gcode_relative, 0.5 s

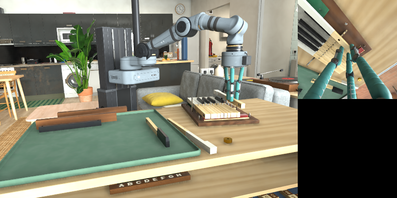R 717 25 90, 0 0 -100, 66 75 0, 25. Base. Camera 1149 -894 303, -71 68 -21, 70 72 -4

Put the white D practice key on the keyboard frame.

G91 G1 X-1.6 Y0.1 Z-4.8 A0.0 B0.0 C0.0 S15.1
